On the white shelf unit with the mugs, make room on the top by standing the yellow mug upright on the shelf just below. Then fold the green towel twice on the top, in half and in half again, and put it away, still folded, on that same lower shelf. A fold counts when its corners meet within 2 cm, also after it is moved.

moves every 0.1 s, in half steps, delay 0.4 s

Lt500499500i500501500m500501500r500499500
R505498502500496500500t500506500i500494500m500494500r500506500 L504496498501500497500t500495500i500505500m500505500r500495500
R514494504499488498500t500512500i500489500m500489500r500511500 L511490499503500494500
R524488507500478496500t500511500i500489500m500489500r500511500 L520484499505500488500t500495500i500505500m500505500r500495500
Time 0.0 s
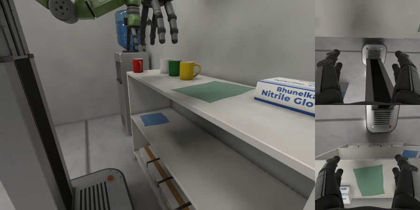C521 R498494372500600500457500590126t518426647i518574647m482574647r482426647e431458344 L470500453500600500543500410126t518574647i518426647m482426647r482574647e398460438

R532486510499472494500t500509499i500489499m500489499r500511499 L529480498508500485500t500496501i500506502m500506502r500494502
R540484511496468493500t500506500i500489500m500489500r500511500 L532478497509500482500t500484503i500524504m500524504r500476504
R541484512497466495500t500505500i500489500m500489500r500511500 L535476497509500482500t500499501i500504501m500504501r500496501
R540484511499466494500t500505500i500488500m500488500r500512500 L533476498509500482500t500490502i500517502m500517502r500483502e510522502
R540484511498466492500t500507500i500489500m500489500r500511500 L533476498509500479500t500508498i500488497m500488497r500512497
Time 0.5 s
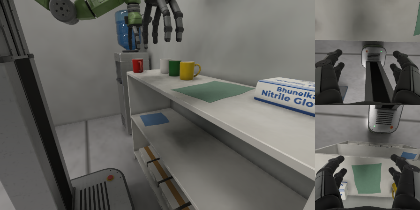C521 R503492373503600500444502583106t518439647i518561647m482561647r482439647e435457346 L475497453508600504543500410119t518568647i518433647m482433647r482567647e399462438

R540482511498466492500t500508500i500489500m500489500r500511500 L532476497509500479500
R540482511499466494500t500508500i500488500m500488500r500512500 L532476497509500482500
R538484512499466494500t500509500i500488500m500488500r500512500 L532476497509500482500
R538484512498466492500t500509500i500488500m500488500r500512500e534508514 L533476498509500482500e504506500
R540482511498468492500t500509500i500488500m500488500r500512500 L533476498510500481500
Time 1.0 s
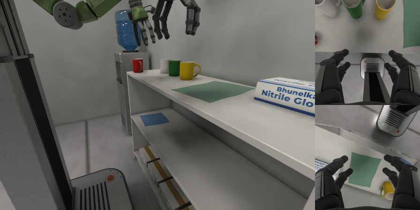C521 R514489376508600499423507563082t518447647i518546647m482546647r482454647e443458349 L484491452524596511543500410103t518562649i518443649m482443649r482557649e401466438

R540482511499468494500t500510500i500489500m500489500r500511500 L532478497510500481500
R540482511499466494500t500512500i500494500m500494500r500506500 L532476497508500480500
R538484512498466492500t500512500i500496500m500496500r500504500 L532476497508500480500
R538484512498466492500t500505500 L532476497510500481500
R538482512498466492500t500509497i500484495m500484495r500516495 L532476497510500481500
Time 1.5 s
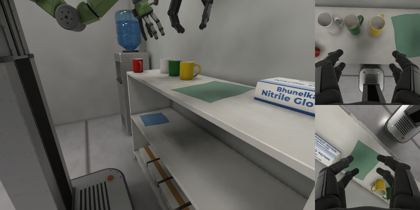C521 R525484379513599500407512535052t518461647i518529647m482529647r482471647e452458353 L494485452540590520543501410118t518567647i518434647m482434647r482566647e403469438

R540482511499466494500t500503500i500499500m500499500r500501500 L533478498508500480500
R539482509499466494500t500506499i500493498m500493498r500507498 L531478499508500480500
R539484509498466492500t500501501i500507502m500507502r500493502 L532476497510500481500
R538484512498466492500 L532476497510500481500
R538482512499468494500 L533478498509500482500
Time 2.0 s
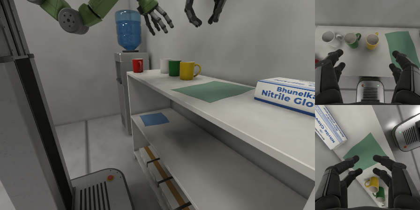C521 R537480383518598504402518503026t518475646i518517645m482517645r482483645e461456356 L504478451555579527543500410118t518567647i518434647m482434647r482566647e406472437

R540482511499468494500 L533478498509502482500
R534484509501470493500 L526480498509502482500
R524488507499478494500e522502504 L520484499506500486500e497504499
R514490504500486496500 L511490499504500491500
L502496499
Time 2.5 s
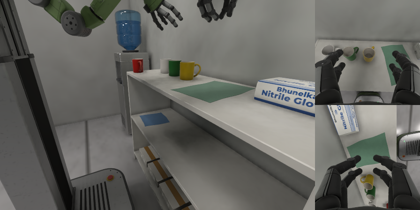C521 R550475386522597509408523469029t518477646i518522647m482522647r482478647e472451359 L515472451569565533543500410118t518567647i518434647m482434647r482566647e409475437

hold
hold
hold
hold
hold
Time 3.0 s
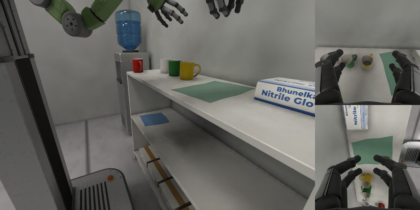C521 R554474387523597512413526458029t518477646i518522647m482522647r482478647e475451359 L519469451573559535543500410118t518567647i518434647m482434647r482566647e409475436

R496500500 L496498500
hold
R496498500
hold
L498500501
hold
R497506499 L498506501
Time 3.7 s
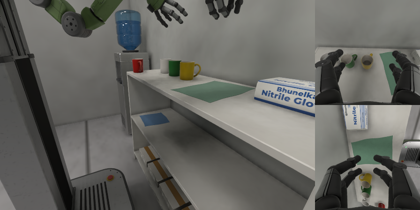C521 R553474387523597512413526458029t518477646i518522647m482522647r482478647e475451359 L519469451573559535543500410118t518567647i518434647m482434647r482566647e409475436

R497518499e500518500 L497518499e509528500
R497530499e501530502 L497530499e508544498
R498538501e503542501 L497538499e506548499
R498546501e501548502 L498546501e502550499
R498556501e500556500 L498558501e498552501
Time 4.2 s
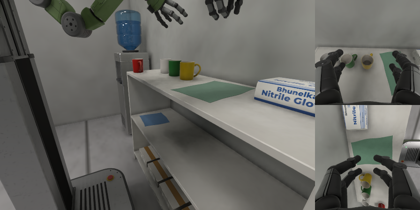C521 R553475387523597512413526458029t518477646i518522647m482522647r482478647e475452359 L519470451573559535543500410118t518567647i518434647m482434647r482566647e409475436

R497556499e500554500 L497556499e496550500
R497546499e500548500 L497546499e500546500
R497544499e500544500 L497544499e500544500
R497542499e501544502 L496542500e500542500
R497540499e501542502 L497542499e502542499
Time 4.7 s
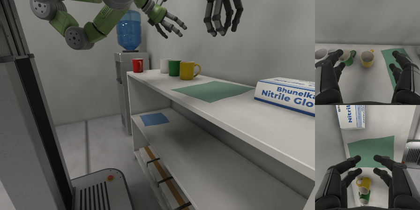C521 R553490387523597512413526458029t518477646i518522647m482522647r482478647e474467359 L519485451573559535543500410118t518567647i518434647m482434647r482566647e409492436

R498538501e501540502 L498538501e504542500
R498540501e501542502 L498540501e503542501
R497540499e501542502 L498540501e502542499
R497538499e501542502 L497540499e502542499
R497540499e501542502 L497540499e502542499
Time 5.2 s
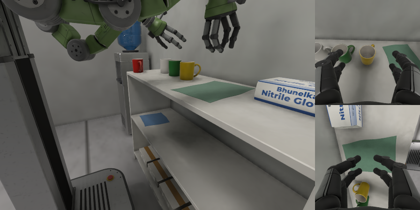C521 R553501387523597512413526458029t518477646i518522647m482522647r482478647e474476359 L519496451573559535543500410118t518567647i518434647m482434647r482566647e409501436

R498536501e503540501 L497536499e504540500
R498526501e504532503 L498526501e506536499
R497514499e503518501 L498514501e506522499
hold
hold
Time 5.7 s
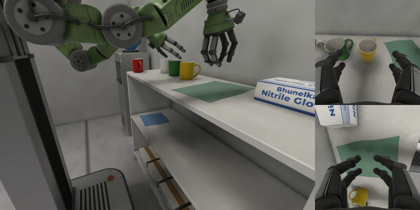C521 R553512387523597512413526458029t518477646i518522647m482522647r482478647e474488359 L518508451573559535543500410118t518567647i518434647m482434647r482566647e409513436

L506512503t500497500i500501500m500501500r500499500
R498500501 L521526509t500495500i500507500m500507500r500493500
L536540517i500509500m500509500r500491500
L543548522t500497500i500504500m500504500r500496500
L543546520t500498500i500503500m500503500r500497500
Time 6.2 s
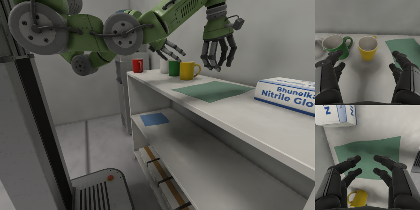C521 R553515387523597512413526458029t518477646i518522647m482522647r482478647e475492359 L519511451573559535543500410117t518567647i518434647m482434647r482566647e410518436

L537538519i500502500m500502500r500498500
L534532518t500498500
L533528519t500496500
L526522515t500492501i500511501m500511501r500489501
L519514510t500499500i500501500m500501500r500499500
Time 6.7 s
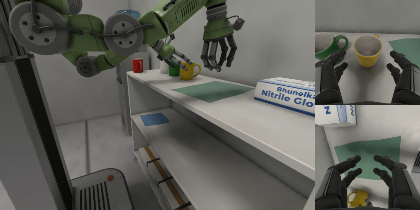C521 R553515387523597511413526458029t518477646i518522647m482522647r482478647e475492359 L530522456573559535543500410104t518561647i518441647m482441647r482559647e414520437

L509506504t500495500i500509500m500509500r500491500
Lt500502499i500495499m500495499r500505499
hold
hold
hold
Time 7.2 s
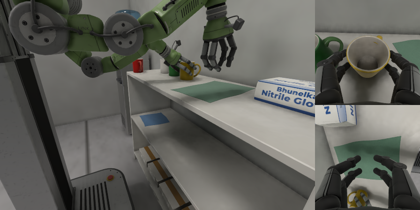C521 R553515387523597512413526458029t518477646i518522647m482522647r482478647e475492359 L537528460573559535543500410093t518556648i518447647m482447647r482553647e420520438

L498500501
L496500500t500491500i500506500m500506500r500494500
Lt500486500i500511500m500511500r500489500
L495498498t500487500i500512500m500512500r500488500
Li500511500m500511500r500489500
L496498500500498500500t500509500i500505500m500505500r500495500
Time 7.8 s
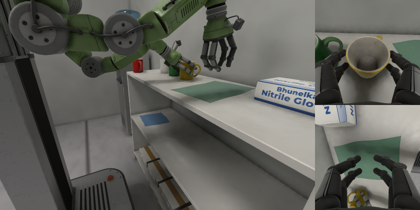C521 R553515387523597512413526458029t518477646i518522647m482522647r482478647e475492359 L537528460573559535543500410095t518555647i518444647m482444647r482556647e420520438

Lt500509500i500501500m500501500r500499500
Lt500493500i500520498m500519498r500481498
Lt500472496i500540490m500539490r500461490
Lt500462492i500553481m500551481r500448481
Li500550481
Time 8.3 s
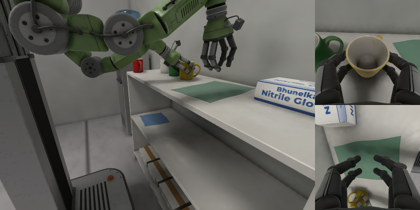C521 R553515387523597512413526458029t518477646i518522647m482522647r482478647e475492359 L537528460573559535544500410078t518549647i518455647m482457647r482544647e419520438

Lt500473495i500545485m500544485r500453485
Lt500479497i500539489m500537489r500460489
L498492501t500484498i500533492m500531492r500466492
L498480501t500487499i500529494m500527494r500470494
L495464498t500488499i500527495m500525495r500472495
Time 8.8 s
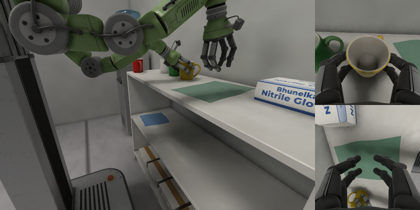C521 R553515387523597512413526458029t518477646i518522647m482522647r482478647e475492359 L537528460573559535544500410069t519543646i518459646m482461646r482542646e419520438

L485450492t500488499i500526495m500524495r500473495
L464452483t500487499i500527494m500526494r500472495
L439466471t500486499i500529494m500527494r500470494
L430482467t500485499m500528494r500469494
L440488473i500530494
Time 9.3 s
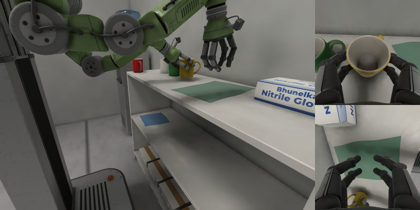C521 R553515387523597512413526458029t518477646i518522647m482522647r482478647e475492359 L535522459573559535544500410070t519545646i518459647m482460646r482543646e420519437

L463494481
L485496492
hold
hold
L497498499
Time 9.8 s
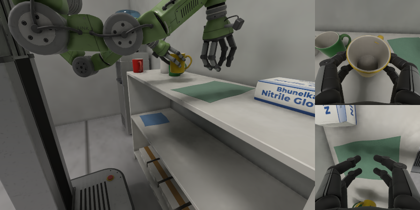C521 R553515387523597512413526458029t518477646i518522647m482522647r482478647e475492359 L522517453573559535544500410070t519545647i518459647m482460646r482543646e411519437

hold
hold
L496498497
L496498497
hold
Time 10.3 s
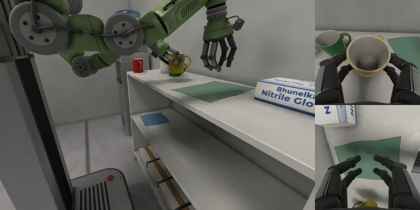C521 R553515387523597512413526458029t518477646i518522647m482522647r482478647e475492359 L521517452573559535544500410070t519545647i518459647m482460646r482543646e409520436

hold
L483496480499508498500
L469498458499516498500
L454500434500524500500
L444500419500530500500
L438498413500534500500
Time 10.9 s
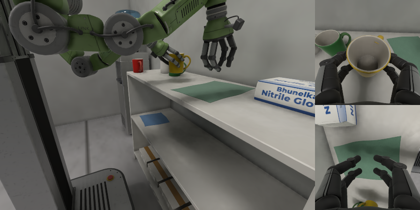C521 R553515387523597512413526458029t518477646i518522647m482522647r482478647e475492359 L521517452573559535544500410070t519545647i518459647m482460646r482543646e409520436

L438500413500534500500
L440502412500534500500
L440502412500534500500
L439500410500534500500
L440504412500534500500
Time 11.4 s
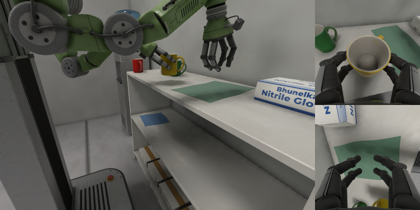C521 R553515387523597512413526458029t518477646i518522647m482522647r482478647e475492359 L508517433579559518522500402070t519545647i518459647m482460646r482543646e395520438

L446518420497534499500
L455536431497532499500
L468566452500520500500
L481592472
L491606487
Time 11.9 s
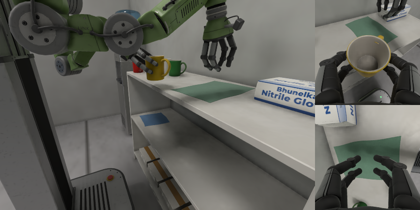C521 R553515387523597512413526458029t518477646i518522647m482522647r482478647e475492359 L492518409581559493491501400070t519545647i518459647m482460646r482543646e383519446

L495608496
L498606501
L500606500
L498608501
L498608501
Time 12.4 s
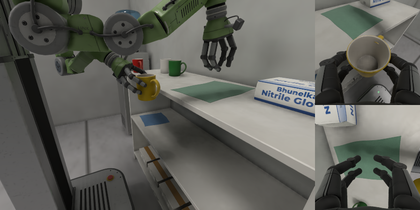C521 R553515387523597511413526458029t518477646i518522647m482522647r482478647e475492359 L485538397579559481476500403070t519545647i518459647m482460646r482543646e377521454

L500608500
L501608502
L509606504
L520604503
L539594504500492500500
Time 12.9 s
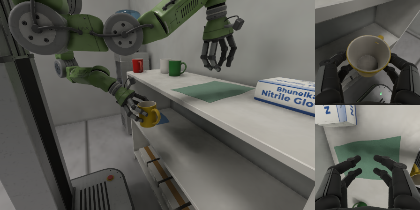C521 R553515387523597511413526458029t518477646i518522647m482522647r482478647e475492359 L485571397579559481476500403070t519545647i518459647m482460646r482543646e375525455

L557584509500482500500i501530493m501529493r501468494
L575570510500474500500
L587556510500468500500
L597540512500466500500
L600534513500468500500
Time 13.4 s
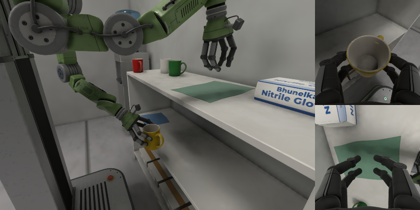C521 R553515387523597511413526458029t518477646i518522647m482522647r482478647e475492359 L490597398579558482478500402070t519545647i518459647m482460646r482543646e382530449

L595530513501470502500t499484499i501531493m501529493r501467493
L585530511501470502500
L557526509500480500500
L525522505t500483498i501532492m501530492r501466492e579466461
L505522504t500482498i501532492m501531492r501465492e563468469
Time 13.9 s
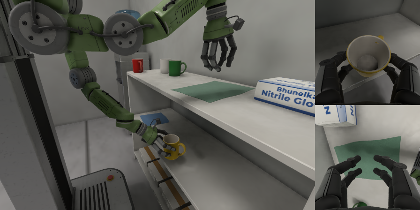C521 R553515387523597511413526458029t518477646i518522647m482522647r482478647e475492359 L514612401581558504505500400070t519545647i518459646m482461646r482543646e408533432

L498512501i501532492m501531492r501465492e562462467
L497504499i501532492m501531492r501465492e542472478
Le518488491
hold
Lm501530493r501466493
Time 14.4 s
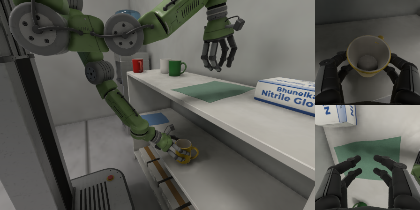C521 R553515387523597512413526458029t518477646i518522647m482522647r482478647e475493359 L527621404580558515519500402070t518545647i518459646m482461646r482543646e438521416

Lt500486499i500526495m500524495r500472495
Lt500495500i500510499m500510499r500489499
Lt500501500i500499500m500499500r500501500e492506506
Lt500501500i500499500m500499500r500501500
L496498502t500502500i500499500m500498500r500501500
L487492500t500502500i500499500m500498500r500502500
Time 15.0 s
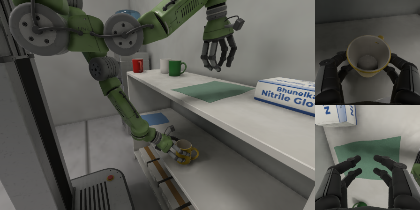C521 R553515387523597512413526458029t518477646i518522647m482522647r482478647e475493359 L527621403580559515519500402070t518545647i518459646m482461646r482543646e440520414

L473486496t500505500i500494500m500494500r500505500
L455478492t500510500i500487500m500486500r500510500
L439468487t500513500i500484500m500483500r500514500
L424458488497504499500t500508500i500489500
L421442488495512498500r500506500
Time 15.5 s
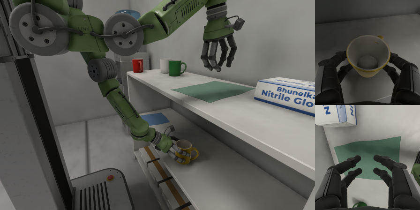C521 R554515387523597512413526458029t518477646i518522647m482522647r482478647e475493359 L525621403579559516519500402077t518549647i518456647m482458646r482546646e429526420

L424428488493520499500m500498500e392510573
L427420491493522499500e401500573
L430416492492524498500e409492568
L431416489492524498500
L434414492493522499500
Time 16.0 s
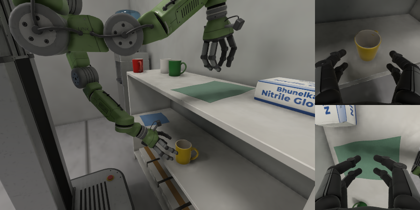C521 R553515387523597512413526458029t518477646i518522647m482522647r482478647e475493359 L507609400580560509513498401103t518560647i518441647m482440647r482560647e401532436

L442408497491518500500
L455404501488510499500
L469398505485496501500
L478394509483486502500
L486394512484482504500
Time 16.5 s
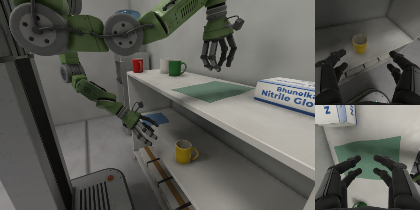C521 R553515387523597512413526458029t518477646i518522647m482522647r482478647e475493359 L489586397579560488492490401104t518560647i518441647m482440647r482560647e380527453

L492394515486482503500
L492392515486482503500e499492503
L492392515484480504500e505496497
L493394517484480504500
L496396522484480504500
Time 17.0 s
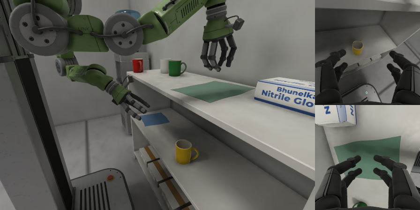C521 R553515387523597512413526458029t518477646i518522647m482522647r482478647e475493359 L482561399578560484497477403104t518560647i518441647m482440647r482560647e374522459

L498400535484480504500
L506412554486478503500
L514430574488478502500
R497504504498500501500 L520450589491478500500
R498516513497498506500 L524464596494480501500
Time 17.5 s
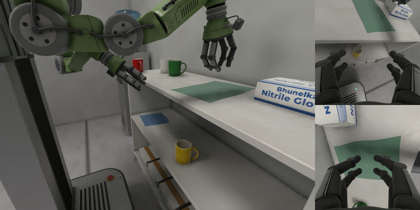C521 R553515387523597512413526458029t518477646i518522647m482522647r482478647e475493359 L480529405578561488516462409104t518560647i518441647m482440647r482560647e375518456

R498530526492496511500 L526474600494480501500
R497544538491496516500 L527476601494480501500e534512444
R498554547490494519500 L527476603494482501500e555516455
R498556547490494519500 L527476603494482501500e567510469
R497552542491494516500 L527474601494480501500
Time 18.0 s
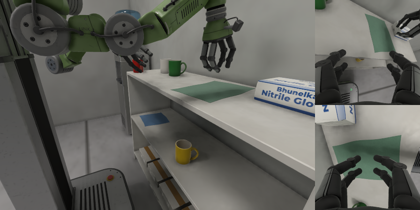C521 R553517389521597510413524457029t518477646i518522647m482522647r482478647e476492360 L484514424579562496532454417104t518560647i518441647m482440647r482560647e372517445

R496546531493496513500 L524476601494480501500
R496538518498498508500 L524476601496482500500
R495530507 L524474601496482500500
R496522502 L521476591494482501500
R497516499 L517480570496486502500
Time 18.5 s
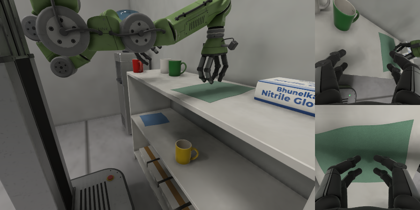C521 R553531400504600501413504452029t518477646i518522647m482522647r482478647e483491368 L492508452578563505546449427104t518560647i518441647m482440647r482560647e387519435

R499510498 L511486546498490501500
hold
Rr500499500
Ri500501500 L502500499
Rm500501501r500498501
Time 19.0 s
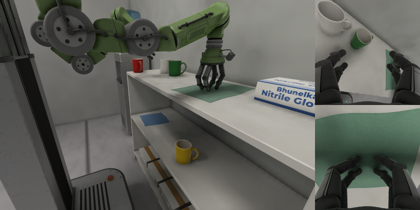C521 R552538403500600500413500451029t518477646i518523646m482523646r482478646e484494370 L499502478576564513556446438104t518560647i518441647m482440647r482560647e405516442

Ri500501501
hold
hold
Rr500497501 L502500499
hold
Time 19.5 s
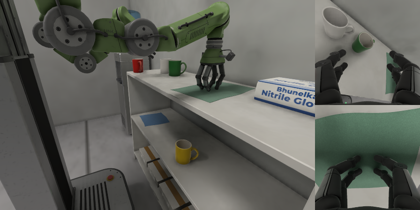C521 R552538403500600500413500451029t518477646i518523646m482523646r482478646e485494370 L499501481575564514558446439104t518560647i518441647m482440647r482560647e407516443

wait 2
R489508506r500496501
R476506515498502501500
R464504526498504501500
R452504532500506500500i500502501m500502501
R446504535500506500500
R445504538500506500500m500503501
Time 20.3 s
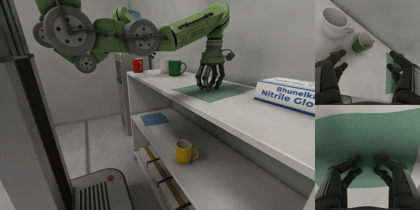C521 R551538404500600500413500451029t518477646i518522646m482522646r482477646e484494370 L500502480575564514558446439104t518560647i518441647m482440647r482560647e407516443

R445506538500506500500 L499500498
R445506538500506500500
R445506538499506503500m500504501r500498501
R445506538499506503500i500503500
R445506538501506502500
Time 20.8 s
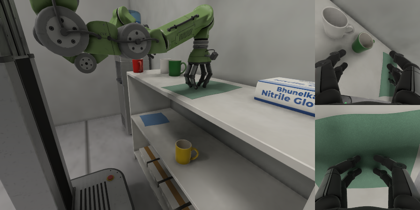C521 R539538413501600500410501456029t518477646i518522647m482521646r482477647e476497372 L500501481575564514558446439104t518560647i518441647m482440647r482560647e407516443

R448506534500506500500m500505501
R459506526i500503501
R469502519499502503500m500505502
R476484506501502502500e490482498 Le500502500
R481468494501500497500
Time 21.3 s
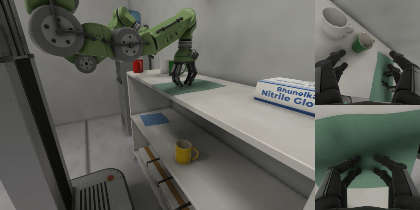C521 R525538424501600500408501461029t518477646i518523646m482522646r482477647e469499375 L500502480575564514558446439104t518560647i518441647m482440647r482560647e407516443

R476470488506500486500i500499500m500500499r500501500
R466484482511498474500i500498499m500497498r500502499
R461492478514498470500m500497499
R461496478515498469500e435544442
R462498479514498467500m500499500
